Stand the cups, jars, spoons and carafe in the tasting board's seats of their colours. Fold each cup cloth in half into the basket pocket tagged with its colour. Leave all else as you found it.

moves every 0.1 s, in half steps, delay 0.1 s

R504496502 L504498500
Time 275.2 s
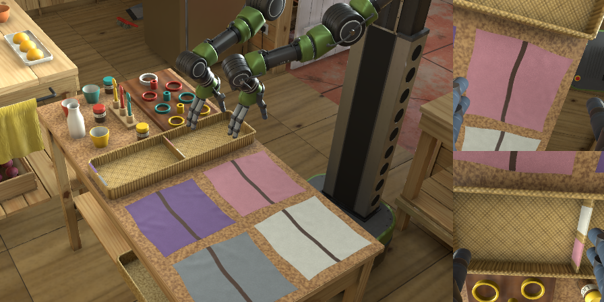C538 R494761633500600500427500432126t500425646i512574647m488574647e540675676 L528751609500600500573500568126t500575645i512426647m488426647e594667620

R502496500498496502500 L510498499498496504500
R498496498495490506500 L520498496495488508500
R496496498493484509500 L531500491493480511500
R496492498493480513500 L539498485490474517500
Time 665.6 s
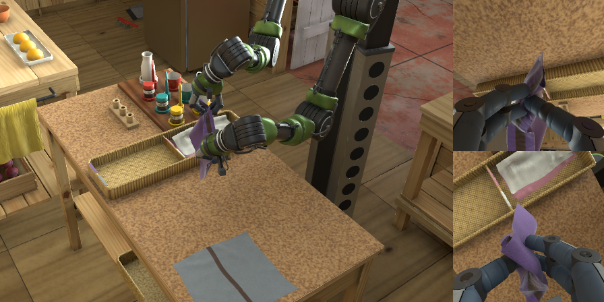C538 R493727590496596526598499517000t500494641i512505643m488506644e538707654 L498746557488580559401497483000t500504642i512493644m488493645e576732589

R507476491524500506500 L502524524526500504500
R507476489522500504500 L500522526524500506500
R507478487522500504500 L499520528524502506500t500488494
R507478487520500504500 L499520528522502506500
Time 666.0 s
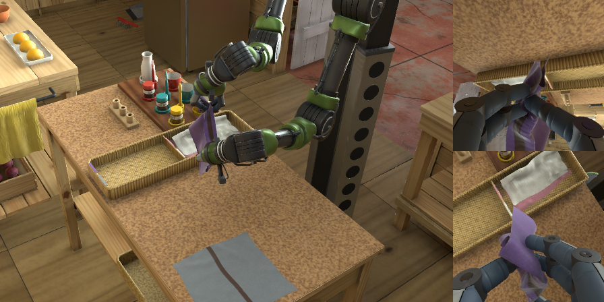C538 R494723588493592539599500517000t500494641i512505643m488506644e539700648 L498750561486570570402498483000t500504642i512493644m488493645e577733590

R507482487520500504500 L499518528522502506500
R505482488516500503500 L500516526518502506500
R505486490512500503500 L498510522514502503500
R503488494 L501506516510500503500t500495497i500505497m500505497
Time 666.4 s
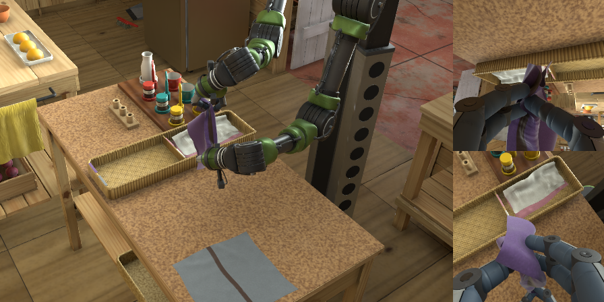C538 R495720586492587549599500517000t500494641i512505643m488506644e539692643 L498753565485561578401497484000t500504642i512493644m488493645e578733591

R502490498 L501502508t500504501i500498500m500498500
R502490498502500500500 L504500498502500500500t500519504i500485502m500484502
R504492500 L507498487t500513504i500491502m500491502
R504492500 L508498473t500518503i500486502m500485502
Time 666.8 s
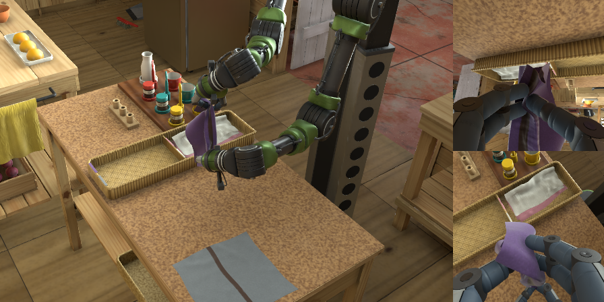C538 R495718585491585551599500517000t500494641i512505643m488506644e540689641 L498754567485557580401497484002t500509643i512490645m488490645e578733591

R502492500 L512496461t500506501i500495501m500495501
R502492500 L512496457t500511500i500489500m500489500
R500492502 L512496461t500516500i500483500m500484500
L510498475t500523500i500477500m500477500
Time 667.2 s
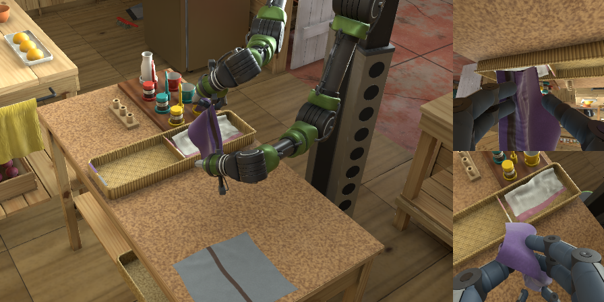C538 R495718584491585552599500517000t500494641i512505643m488506644e540687640 L499754561485557580401497484030t500524646i512478647m488477647e577732588

Lt500525500i500475500m500474500
hold
R502498504
L500498502
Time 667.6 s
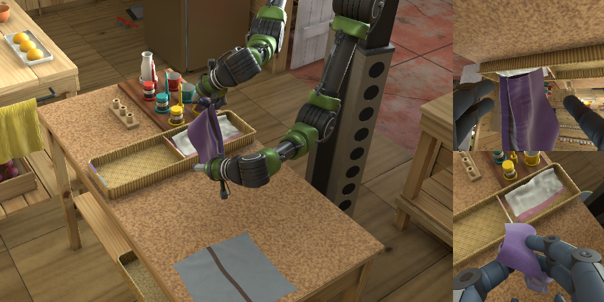C538 R495717584491585552599500517000t500494641i512505643m488506644e539687640 L500754558485558580401497484083t500551646i512451647m488451647e577731586

hold
Li500499500
hold
hold
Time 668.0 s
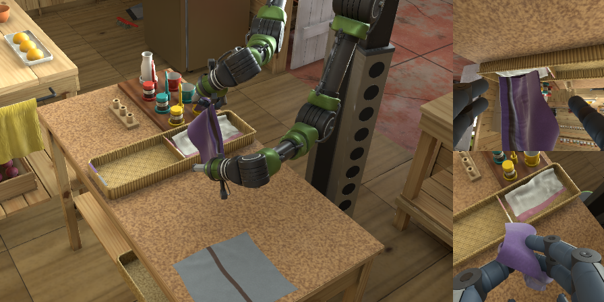C538 R495717584491585552599500517000t500494641i512505643m488506644e540687640 L500754558485558580401497484090t500554646i512448647m488447647e577731585

R501496506
hold
hold
R502498504
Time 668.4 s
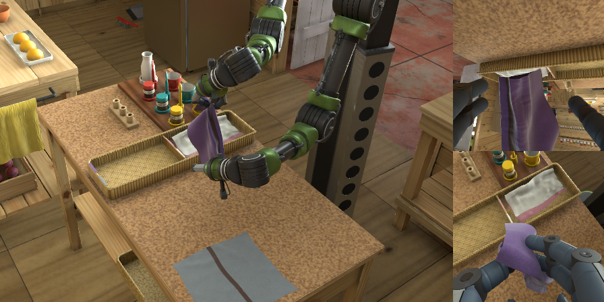C538 R495717584491585552599500517000t500494641i512505643m488506644e540687640 L500754558485558580401497484090t500554646i512447647m488447647e577731585

hold
hold
hold
hold
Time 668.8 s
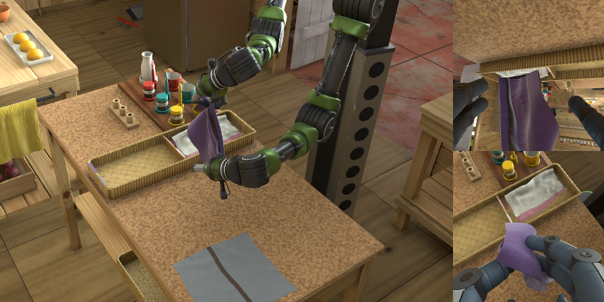C538 R495717584491585552599500517000t500494641i512505643m488506644e540687640 L500754558485558580401497484090t500554646i512447647m488447647e577731585

hold
hold
hold
hold
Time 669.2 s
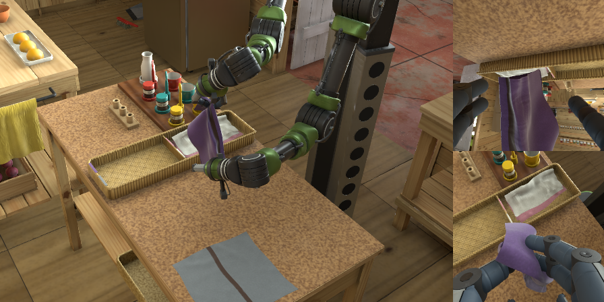C538 R495717584491585552599500517000t500494641i512505643m488506644e540687640 L500754558485558580401497484090t500554646i512447647m488447647e577731585

hold
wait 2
R498500504496506502500 L496498502499492506500t500499500m500501500
R494502503492512503500 L490498499501484512500t500497500i500502500m500502500
R488504503486520503500 L486500499502476518500t500499500i500501500
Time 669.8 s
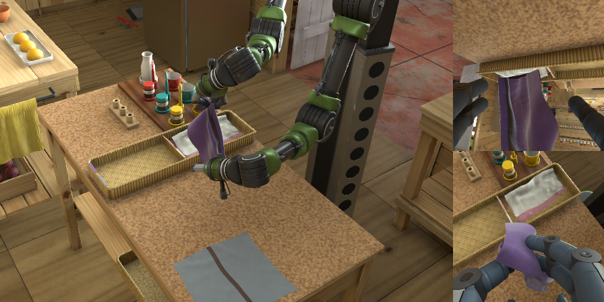C538 R495717584492585552599500516000t500494641i512505643m488506644e539687640 L500754557484558580401496483090t500554646i512447647m488447647e577731586

R486504505484526503500 L484500497504470520500t500495500i500504500m500504500
R482504504482530502500 L480500496504468522500t500500499i500499500m500499500
R480504504482532502500 L480500496506468523500t500495500i500503500m500503500
R478506504482534502500 L480500500508474519500t500501500i500500499m500500499
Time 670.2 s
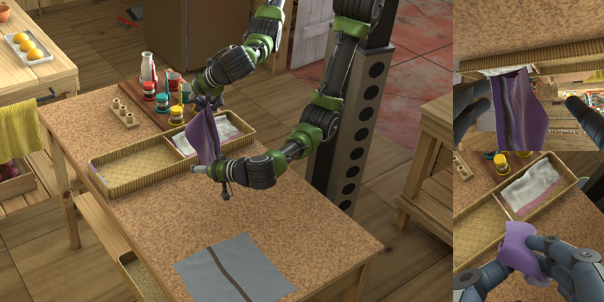C538 R493718584496589546600502504000t500494641i512505643m488506644e537687641 L497754557467554578406487469084t500551646i512450647m488450647e581734590

R480508502482534500500 L484500505509480513500i500500499m500501500
R480508502484534501500m500490496 L485504511509486507500i500499500m500499500
R482506502486532499500 L487504515508490503500
R486504505488528499500 L488506517508494501500
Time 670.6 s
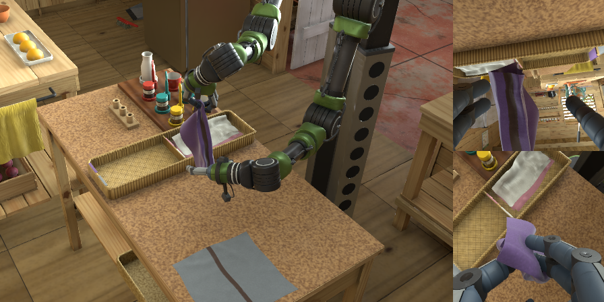C538 R489719584503593537599503485000t500494641i512505643m488506644e533685641 L494754557453547575412481457084t500551646i512450646m488450647e584735594

R488502505490522499500 L490504517506496499500
R494502503492514499500m500490495
R498500504496508500500i500491496
hold
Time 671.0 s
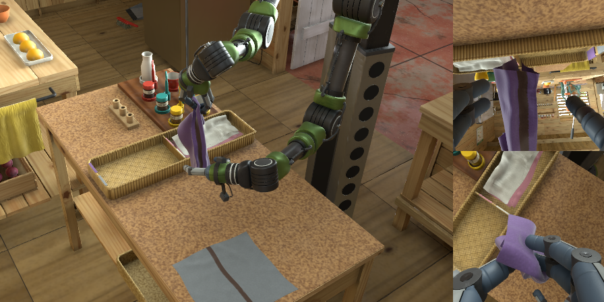C538 R487720584508595531596501472000t500494641i512505643m488506644e530684641 L492755559451544576413483454085t500551646i512449647m488450647e584736596

hold
hold
hold
hold
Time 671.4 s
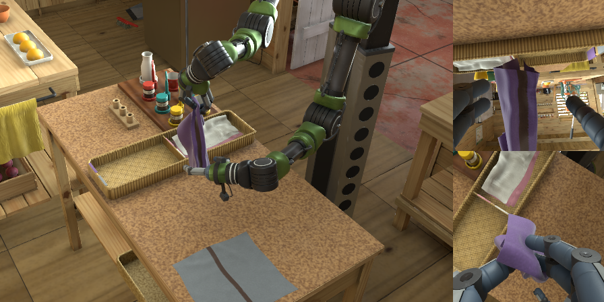C538 R487720584509595530595501470000t500494641i512505644m488506644e530683641 L492755559451544576413483454085t500551646i512449647m488450647e584736596

hold
hold
hold
hold
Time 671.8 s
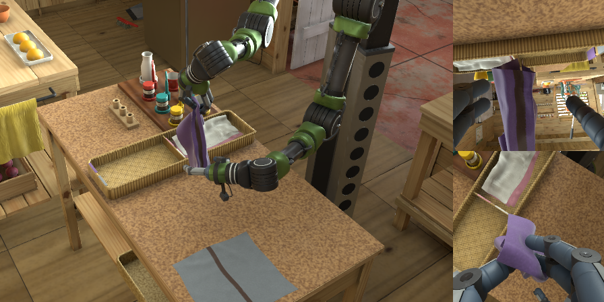C538 R487720584509595530595501470000t500494641i512505644m488506644e530683641 L492755559451544575413483454085t500551646i512449647m488450647e584736596

hold
hold
hold
hold
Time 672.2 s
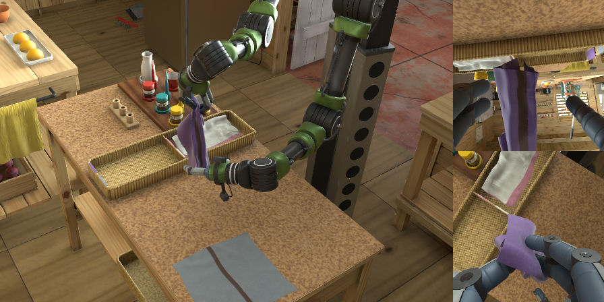C538 R487720584509595530595501470000t500494641i512505644m488506644e530683641 L492755559451544575413483454085t500551646i512449647m488450647e584736596

hold
hold
L499502516
L495504530
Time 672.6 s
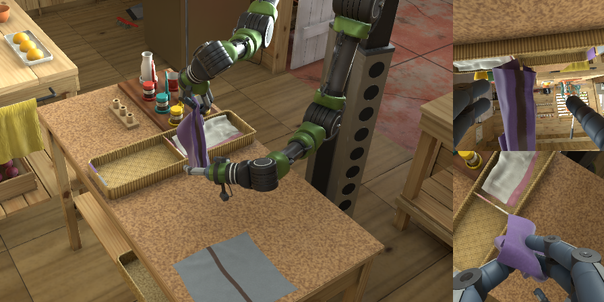C538 R487720584509595530595501470000t500494641i512505644m488506644e530683641 L492755559451544575413483454085t500551646i512449647m488450647e584736596

L492508541
L492508547
L492508545
L493504537t500496500i500504500m500504500
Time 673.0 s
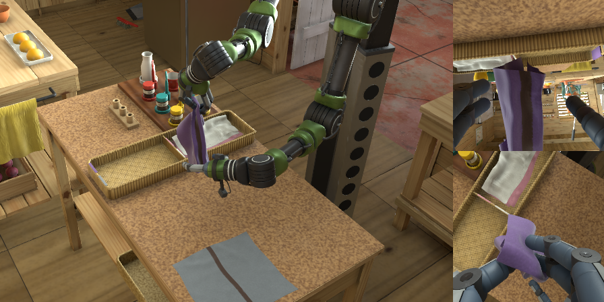C538 R487720584509595530595501470000t500494641i512505644m488506644e530683641 L490757565451544575413483454085t500551646i512449647m488450647e586737599

L494502526t500495500i500505500m500505500
L497500516t500495500i500505500m500505500
Lt500496500i500505500m500505500
Lt500495500i500504500m500504500
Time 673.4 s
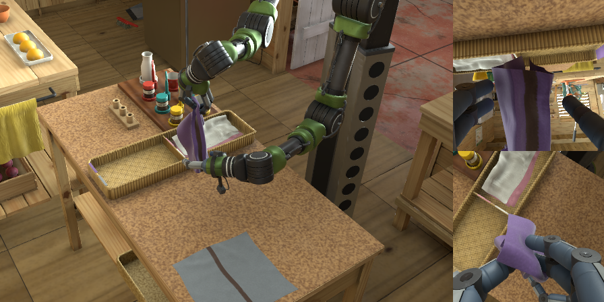C538 R487720584509595530595501470000t500494641i512505644m488506644e530683641 L489757569451544575413483454076t500547646i512454647m488454647e587738602

Lt500498500m500502500
Lt500495500i500505500m500505500
Lt500495500i500505500m500505500
Lt500495500i500505500m500505500
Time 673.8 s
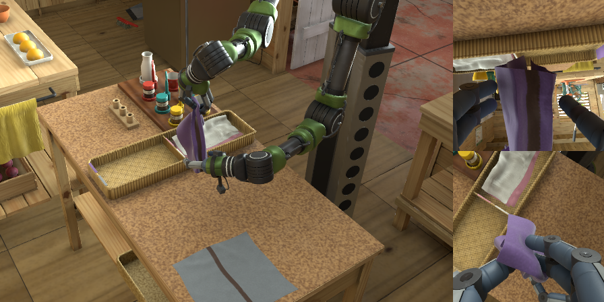C538 R487720584509595530595501470000t500494641i512505644m488506644e530683641 L489757569451544575413483454067t500542646i512458647m488458647e587738602

Lt500495500i500505500m500505500
Lt500495500
Lt500488498i500509499m500509499
Lt500496500i500503500m500503500
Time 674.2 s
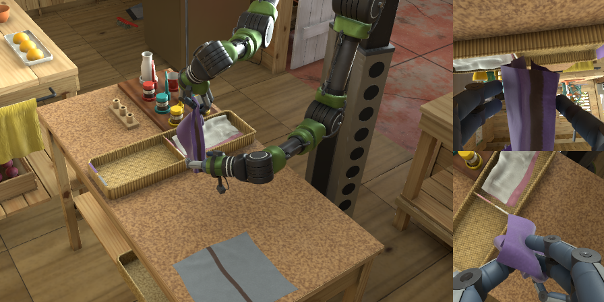C538 R487720584509595530595501470000t500494641i512505644m488506644e530683641 L489757569451544575413483454055t500536646i512464647m488464647e587738602

Lt500502500i500500501m500499500
Lt500498501i500504501m500504501
Li500505500m500505500
Lm500505500
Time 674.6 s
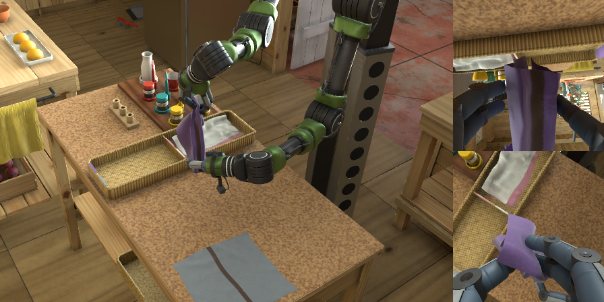C538 R487720584509595530595501470000t500494641i512505644m488506644e530683641 L489757569451544575413483454047t500532645i512468647m488468647e587738602

Lt500497499i500503499
Lt500492498i500507499m500506499
Lt500495500i500505500m500505500
Li500504500m500505500
Lt500497500i500503500m500504500
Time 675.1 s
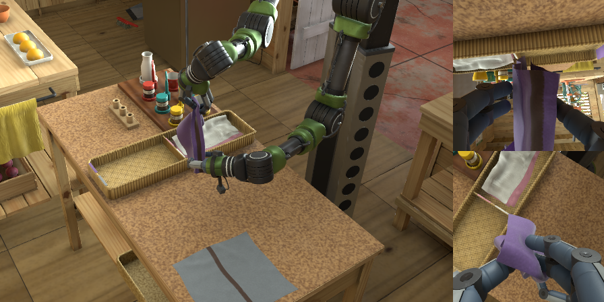C538 R487720584509595530595501470000t500494641i512505644m488506644e530683641 L489757569451544575413483454032t500524644i512475646m488474646e587738602

Lt500488496i500510497m500510497
Lt500483494i500513496m500513496
Lt500490497i500509498m500508498
Lt500498500i500503500m500502500
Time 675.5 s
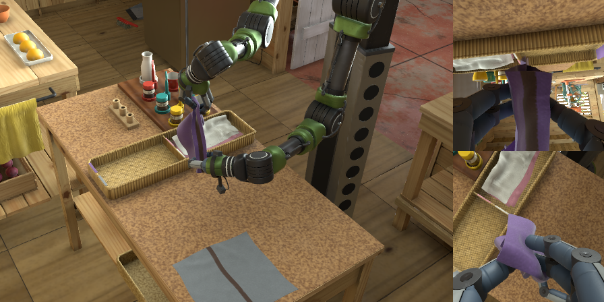C538 R487720584509595530595501470000t500494641i512505644m488506644e530683641 L489757569451544575413483454013t500514642i512483644m488483644e587738602

Lt500503503i500499502m500499502
hold
Lt500503502i500498501m500499501
Li500499501m500499501
Lt500502501
Lt500502501i500499501m500499501
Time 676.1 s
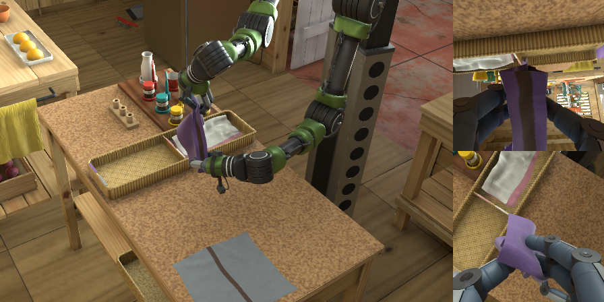C538 R487720584509595530595501470000t500494641i512505644m488506644e530683641 L489757569451544575413483454013t500514644i512485646m488484646e587738602

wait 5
Lt500494498i500505498m500505498
Lt500487495i500510496m500510496
Lt500481491i500515494m500515494
Li500512496
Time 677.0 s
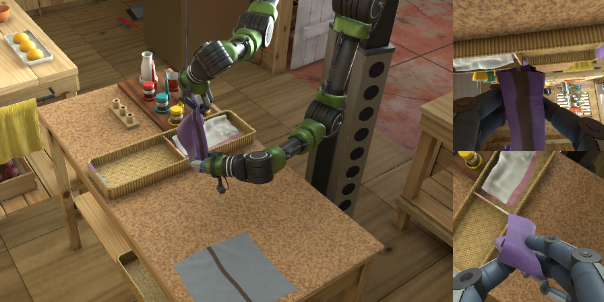C538 R487720584509595530595501470000t500494641i512505644m488506644e530683641 L489757569451544575413483454000t500507642i512490644m488490644e587738602

Li500509497m500509497
Lt500491496
Li500509497
Lt500490496m500509497
